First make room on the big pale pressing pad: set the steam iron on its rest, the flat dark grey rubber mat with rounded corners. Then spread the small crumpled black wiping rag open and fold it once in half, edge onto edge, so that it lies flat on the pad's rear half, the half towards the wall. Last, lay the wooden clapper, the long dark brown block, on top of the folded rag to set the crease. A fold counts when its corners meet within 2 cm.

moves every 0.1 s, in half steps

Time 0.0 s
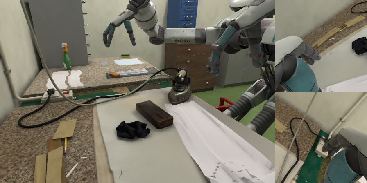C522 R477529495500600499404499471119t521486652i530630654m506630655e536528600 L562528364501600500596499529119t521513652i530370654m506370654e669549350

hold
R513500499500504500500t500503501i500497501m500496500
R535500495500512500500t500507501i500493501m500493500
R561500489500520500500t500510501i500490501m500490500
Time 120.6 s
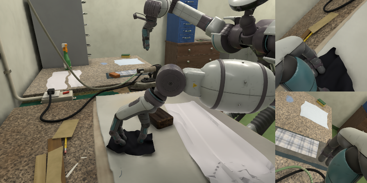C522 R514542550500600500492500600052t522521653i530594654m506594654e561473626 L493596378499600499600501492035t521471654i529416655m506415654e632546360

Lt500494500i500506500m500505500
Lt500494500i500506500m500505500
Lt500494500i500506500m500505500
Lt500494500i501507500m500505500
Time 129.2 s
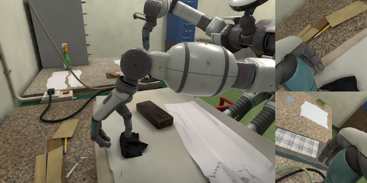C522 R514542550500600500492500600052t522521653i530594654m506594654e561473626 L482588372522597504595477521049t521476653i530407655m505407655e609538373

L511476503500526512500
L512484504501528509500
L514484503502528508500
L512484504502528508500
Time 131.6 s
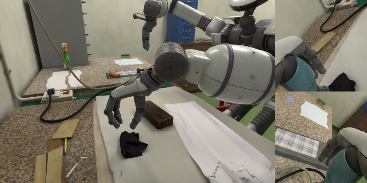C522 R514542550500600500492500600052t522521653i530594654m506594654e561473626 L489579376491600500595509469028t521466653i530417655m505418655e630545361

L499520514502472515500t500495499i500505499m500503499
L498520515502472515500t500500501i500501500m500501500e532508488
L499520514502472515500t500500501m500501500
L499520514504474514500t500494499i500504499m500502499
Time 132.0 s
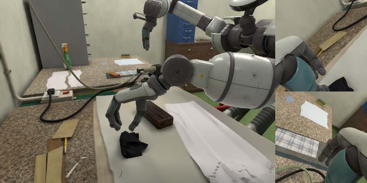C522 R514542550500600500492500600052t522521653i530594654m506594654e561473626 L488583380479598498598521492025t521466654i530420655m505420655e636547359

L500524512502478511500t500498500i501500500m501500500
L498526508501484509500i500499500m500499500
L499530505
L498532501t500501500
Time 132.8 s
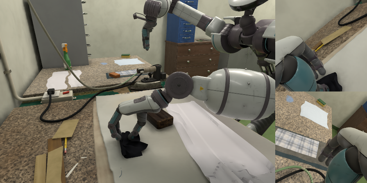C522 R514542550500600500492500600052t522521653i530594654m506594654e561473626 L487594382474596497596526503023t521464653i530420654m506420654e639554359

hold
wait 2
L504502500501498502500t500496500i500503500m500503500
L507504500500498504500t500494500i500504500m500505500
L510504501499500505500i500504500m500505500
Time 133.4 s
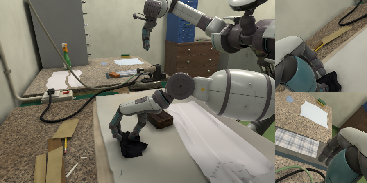C522 R514542550500600500492500600052t522521653i530594654m506594654e561473626 L488595382472596497596528504018t521461653i530423654m506423654e640554359

L510502501t500495500i500505500m500505500
L502504499502500487500t500499500i500502500m500501500e485484502
L493504500501500471500t501492498i500505499m500503499
L488506500501500462500t502484495i500510497m501506498
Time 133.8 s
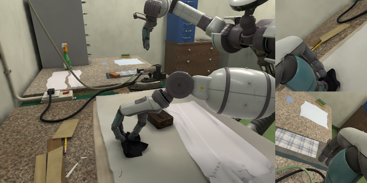C522 R514541550500600500493500600052t522521653i530594654m506594654e561473626 L489595382477597497597523504010t521456653i530426654m506426654e637552359

R498502501 L489504502502500464500t502482494i500511496m501507498
L494502501503500477500t501489496i500507497m500504499
L498498501501500490500t501494498i499505498
R502500499 Lt501497499i499504499m500499501
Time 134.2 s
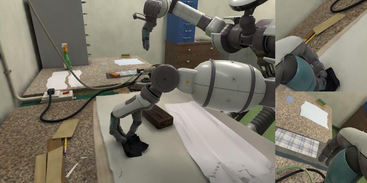C522 R514542551500600500492500600052t522521653i530594654m506594654e561473626 L489596382497600498600503504000t521447650i530430653m506433652e629549363

L500500500t501500500i500503499m500498501
Lt501501501i500502500m500498501
Lt501502501i500501500m500498501
Lt500503501i500500501m500498501
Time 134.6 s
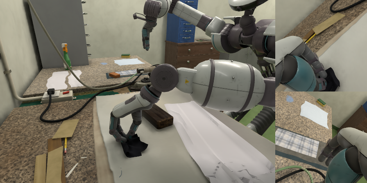C522 R514542550500600500492500600052t522521653i530594654m506594654e561473626 L489596382498600498600503504000t521449652i530431654m506432653e628549363

hold
Lt500503501i500499500
hold
Li500499500
hold
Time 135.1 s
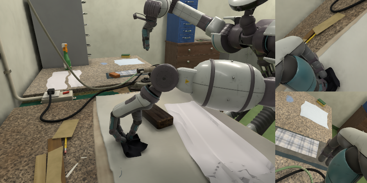C522 R514542550500600500492500600052t522521653i530594654m506594654e561473626 L489596382497600498600503504002t521452653i530429654m506431653e629549363

Lt500501501
L499502498t500505500i500496500m500495501
L496502498t500512501i500490501m500488502
L495502499t500517501i500485501m500486501
L493502500t500515500i500488500m500486500
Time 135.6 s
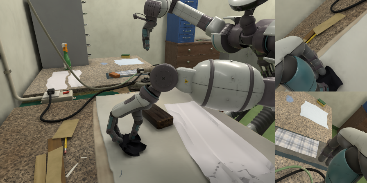C522 R514542550500600500492500600052t522521653i530594654m506594654e561473626 L488596382497600498600503504021t521461653i530420655m506421655e628549363

R498500501 L493502500t500513500m500489500
L495502499t500510500m500494500
L495502499m500499500
L495502499m500502500
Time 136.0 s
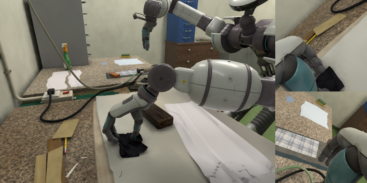C522 R514542550500600500492500600052t522521653i530594654m506594654e561473626 L487596382498600498600502504040t521473653i530414654m506411654e627549364

L495502499t500502500m499500500
L495502499t501494500i500502500m500501500
L493502500500500500500t501489499i500505499m500501499
L492502498t501484498i500508499m500503499
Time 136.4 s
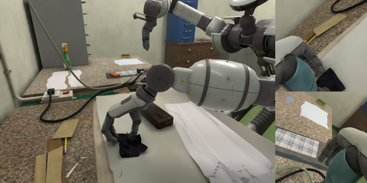C522 R514542550500600500492500600052t522521653i530594654m506594654e561473626 L485596381498600498600502504032t522468653i530417654m506413654e625549364

L492502498i500506499m500503499
L493500500500500500500t500495499i500502500
Lt500501500m500502500
Lt500503501m500501501
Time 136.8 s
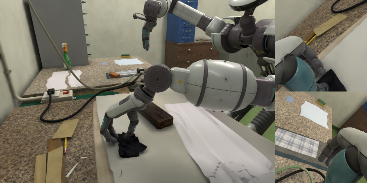C522 R514542550500600500492500600052t522521653i530594654m506594654e561473626 L484596381498600498600502504022t522461651i530421654m506416653e624549365

Lt500504502i500498501
hold
Li500499500m500501500
L500500500t499500500i500502500m500502500
L503498501497498511500t500493498i500506499m500504499
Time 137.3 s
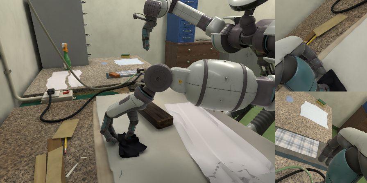C522 R514542550500600500492500600052t522521653i530594654m506594654e561473626 L484596381498600498600502504025t522463653i530419654m506417654e624549365

L507496500494498525500t500499500i500500501m500501500
L512494500493498535500t500498501i500502501m500504501
R502498499 L512494500492498537500i500503500
L511496503494498529500t500497500i500506499m500505500
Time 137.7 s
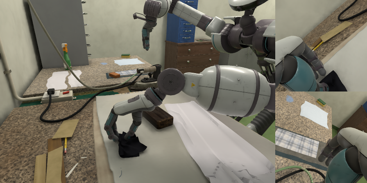C522 R514542550500600500493500600052t522521653i530594654m506594654e561473626 L485594381477597493597523505018t522460653i530423655m506421655e635553361

L510500505496498516500t500496500i500505500m500506500
L509502504496496509500t500494498i500503499m500503499
L509504504495496508500t500501500i500499500m500501500
L510502501494496506500t499500500i500501500m500501500
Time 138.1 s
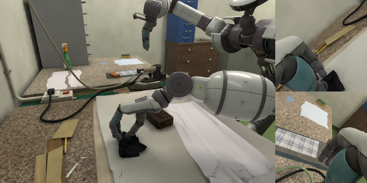C522 R514542550500600500492500600052t522521653i530594654m506594654e561473626 L487594382468594489594533507009t522456652i530428654m506426654e640556359

L512502500493496504500t500493498i500506499m500504499
L505500501495496496500t502484495i500511497m500506498
L497502502499496482500t500501501i500499501m500501500e471480506
L491502501500494472500m500498501
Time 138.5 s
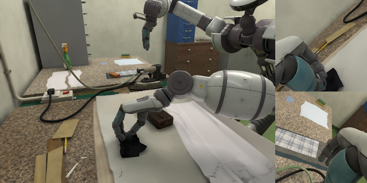C522 R514542550500600500492500600052t522521653i530594654m506594654e561473626 L488595382472595486595530509000t522449651i530433653m506430653e639555359

L493502500499494471500i500495501
L494502501499494471500
L493502500500496469500
L494500501500496477500
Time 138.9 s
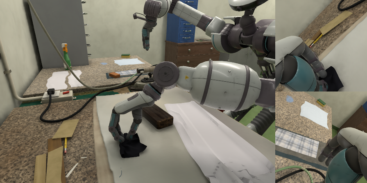C522 R514542550500600500492500600052t522521653i530594654m506594654e561473626 L487595382490598484599512512008t521456653i530428654m506428654e628551363

hold
hold
L502500499
hold
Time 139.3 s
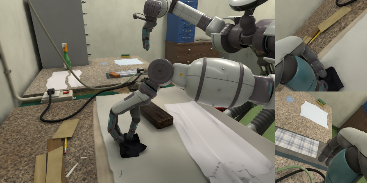C522 R514542550500600500492500600052t522521653i530594654m506594654e561473626 L487595382498599484599504513008t521456653i530428654m506428654e625550365

hold
hold
L500502500
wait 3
Lt500502500i500498500m500498500
L497500499t500506500i500495500m500494500
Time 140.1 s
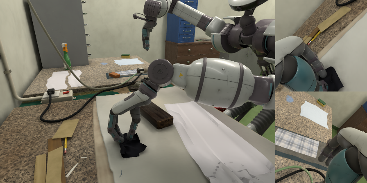C522 R514542550500600500492500600052t522521653i530594654m506594654e561473626 L487596382498599484599504513010t521457653i530427654m506427654e626550365

L495502499t500509500i500491500m500491500
L495502499t500511500i500489500m500490500
L495502499t500513500i500489500m500490500
L495500499t500512500m500493500
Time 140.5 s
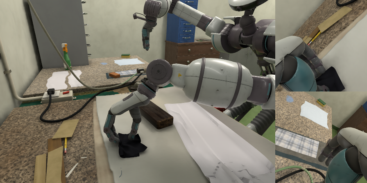C522 R514542550500600500492500600052t522521653i530594654m506594654e561473626 L486596381498599484599504513035t521469653i530414654m506414654e625550365

L493502500t501510500
L495502499t501507500
L495502499
L495502499
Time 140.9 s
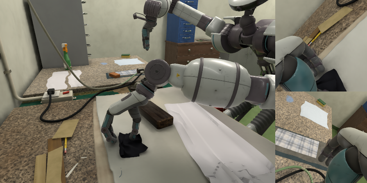C522 R514542550500600500492500600052t522521653i530594654m506594654e561473626 L485596381498599484599504513044t521476653i530412654m506412654e623550366

L495502499t501501500
L495502499t501499500
L495500499t501497500
L496500500t501496500
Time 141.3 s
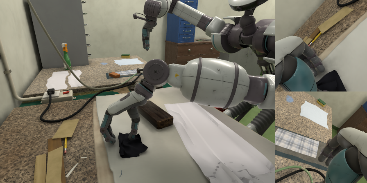C522 R514542550500600500492500600052t522521653i530594654m506594654e561473626 L484596381498599484599504514045t521477653i530412654m506412654e622550366

Lt501496500
Lt501496500
L500502500
Lt501497500
hold
L500500500500502504500t500498500i500501500m500502500
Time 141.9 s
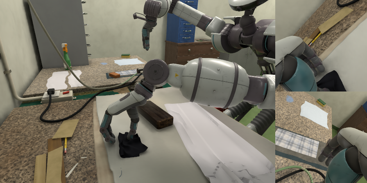C522 R514542550500600500492500600052t522521653i530594654m506594654e561473626 L484595381498599484599504513040t522472653i530412654m506412654e622550366

L505498501502506515500t500495500i500505500m500506500
L513496502506510525500t499493500i500508500m500509500
L516494500508512528500t499490500i500510500m500510500
L514496501507510526500t500490500i500511500m500511500
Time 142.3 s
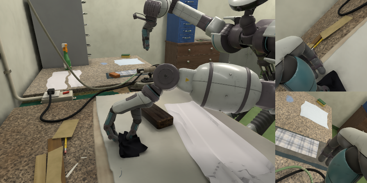C522 R514542550500600500493500600052t522521653i530594654m506594654e561474626 L485595382483598488598518508025t521465653i530420654m506421654e631553362

L511498503505508516500t500490500i500510500m500505500
L509502504503508505500t500497500i500504500m500505500
L507502503503506501500t500497500i500503500
L508502502503506498500t500498499m500501499
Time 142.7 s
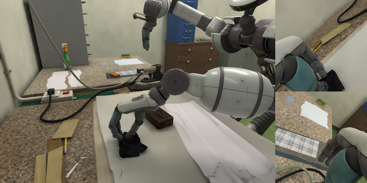C522 R514542550500600500492500600052t522521653i530594654m506594654e561473626 L487594382476597491597524503010t521458653i530428654m506427655e637555360

L509502504503506498500t500501500i500500501m500501500
L508502502503506501500t500498500i500501500
L508502505503506501500t500495499i500504499m500502500
Re503492498 L505502501502504496500t500501500i500501499m500501500
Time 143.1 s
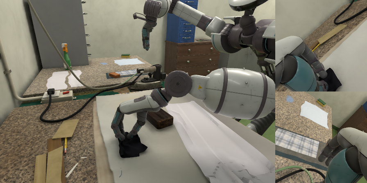C522 R514542550500600500492500600052t522521653i530594654m506594654e561474626 L488595383476597494597524500007t522456653i530429655m506429655e638554359

L500502500501502483500t500500501i500499500m500499500
L496504500501500471500t500501501m500499500
L490502503501498467500e442474521
L491502501501498471500e449474519
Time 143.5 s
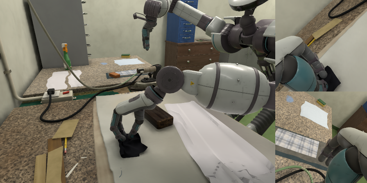C522 R514542550500600500492500600052t522521653i530594654m506594654e561472625 L489596383492600495600508499005t521455653i530429655m506429654e631551362

L496500500500500484500
hold
L502500499
hold
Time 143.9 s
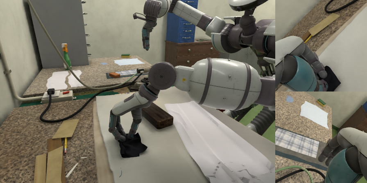C522 R514542550500600500492500600052t522521653i530594654m506594654e561472626 L489596384500600495600500499006t521455653i530429655m506429654e627549364

hold
L500502500t500503500i500497500m500498500
L497502499502500499500t500504500m500497500
Li500497500
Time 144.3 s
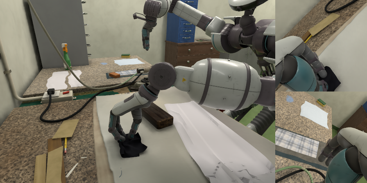C522 R514542550500600500492500600052t522521653i530594654m506594654e561472626 L488596384500600495600500499008t521456653i530428654m506428654e627549364

L497502499503500498500
L497502499
hold
L500504500
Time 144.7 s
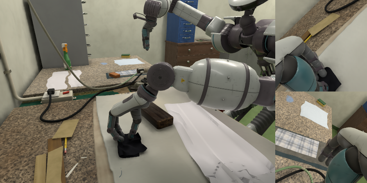C522 R514542550500600500492500600052t522521653i530594654m506594654e561472625 L488596383501600497600499499012t521458653i530426654m506426654e626549364

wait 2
L498504501500498500500t500503500i500497500m500497500
L494502501500496500500t500508500i500493500m500494500
L489502502500492500500t500513500i500488500m500491500
L488504500499492498500t500515500i500485500m500490500
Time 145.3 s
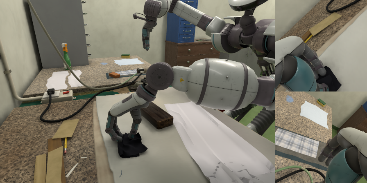C522 R514542550500600500492500600052t522521653i530594654m506594654e561472625 L487596384501600497600499502024t521465653i530420654m506421654e625549365

L488502500499492498500t501513499i500487500m500492500
L488502500500492500500t501509499i500489500
L488502500500492500500t501500500
L487502498500492500500t500495501i500497501
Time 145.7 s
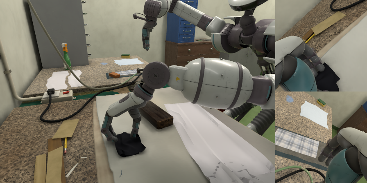C522 R514542550500600500492500600052t522521653i530594654m506594654e561472626 L485596384502600497600499507046t522477652i530409654m506413654e622549366

L488502500499492498500t500493500i500499501m500501500
L488502500499492498500t500485498i500507500m500504499
L490502499500492500500t501478495i500514498m500508498
L495502499500496500500m500508498
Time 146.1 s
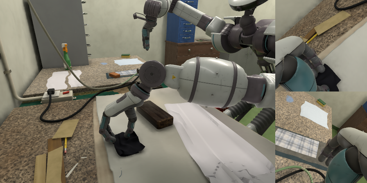C522 R514542550500600500492500600052t522521653i530594654m506594654e561472625 L483596384502600497599498513031t522465652i530413654m506416653e620549368

Lt499510502i500497501m500496501
L500500500t499510504i500496502m500497502
Lt500503502i500500501m500500501
Lt501493499i500504500
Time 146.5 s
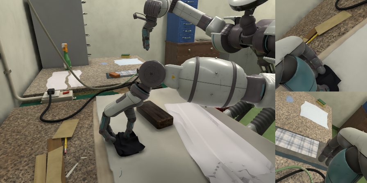C522 R514542550500600500492500600052t522521653i530594654m506594654e561472626 L482596384502600497599498514026t522463653i530418654m506417654e620549368

Lt501491498i500506499m500505499
Lt499508502i500497501m500498501
Lt499513502i500491501m500493501
Li500489501m500493501
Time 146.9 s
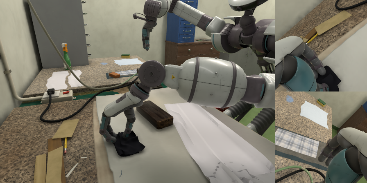C522 R514542550500600500492500600052t522521653i530594654m506594654e561472626 L482596384502600497599498514022t522462653i530420654m506419654e620549368

Li500491501
Li500494501
hold
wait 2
L500498500
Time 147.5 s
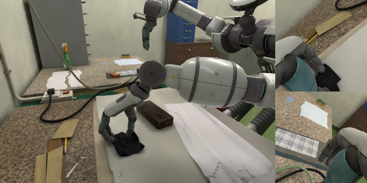C522 R514542550500600500492500600052t522521653i530594654m506594654e561472626 L482596384502600497599498514037t521470653i530412655m506413655e620549368

L500484500
L499466498
L501452497500504500500i500503500
L503450493500508500500i500504499
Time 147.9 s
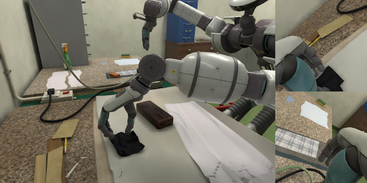C522 R514542550500600500492500600052t522521653i530594654m506594654e561472625 L482590383502600497599498513039t521470653i530410655m506413655e620547367

L506452482500516500500
L507456473503522501500
L509460469503528501500
L509462469503530501500
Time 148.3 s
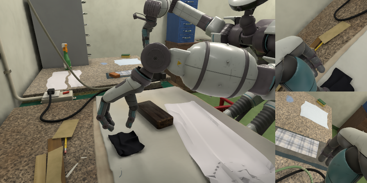C522 R514542550500600500492500600052t522521653i530594654m506594654e561473626 L484580379501600497600499498037t521471653i530413654m506413655e621544366

L509460469504530502500e504482495
L510464470504528502500
L508470474503522501500
L506480482502518499500
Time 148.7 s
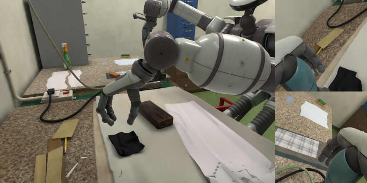C522 R514542550500600500492500600052t522521653i530594654m506594654e561472626 L486573373500600500598500478037t521471653i530413654m506413655e621541366

L501488490500510500500
hold
hold
hold
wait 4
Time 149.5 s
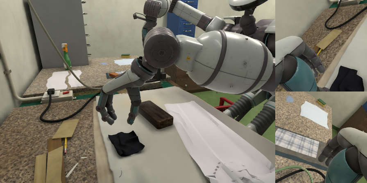C522 R514542550500600500492500600052t522521653i530594654m506594654e561472625 L486571371500600500596500474037t521471653i530413654m506413655e620540366

L498504508500492500500t500497500i500502500m500504500
L497508514501482502500t500493500i500506500m500507500
L494514518501474502500t500490500i500509500m500510500
L494516520501470502500t500489500i500511500m500511500
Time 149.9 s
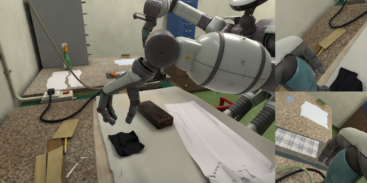C522 R514542550500600500492500600052t522521653i530594654m506594654e561472626 L485573374499600500599501485025t521464653i530419654m506420655e622541365

L493520523502468503500t500490500i500511500m500505500
L493520523502466503500t500496500i500504500m500505500
L492518521502466503500i500501500m500501500
L491516524499466503500t500496498i500503499m500504499
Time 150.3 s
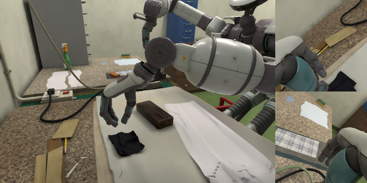C522 R514542550500600500492500600052t522521653i530594654m506594654e561472625 L483577378497600501600503509009t522457653i530427654m506427655e623543365

L493518523499466503500t500499500i500501500m500502500
L491518524502466503500t500498499m500501499
L493520523502466503500t500494498i500503499m500502499
L491520524501466502500t500500501i500501500m500500501
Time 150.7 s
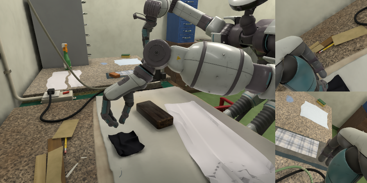C522 R514542550500600500492500600052t522521653i530594654m506594654e561472625 L482580383494600501594505534003t522453652i530429654m506430654e621546366

L491518524501466502500t500499500i500501500m500501500e480506510
L491518524499466503500t500496499i500503499m500502499e477506512
L493518523499466503500t500502501i500500501m500499500e474506516
L493516523501470502500t500503501i500499501m500499501
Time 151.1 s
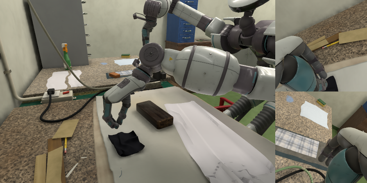C522 R514542550500600500492500600052t522521653i530594654m506594654e561473626 L480584388492600500582506557000t522450652i530431654m506431654e616547369

L494520518500476500500
L497526511500484500500
L497532507500492500500t500501500
L500534500
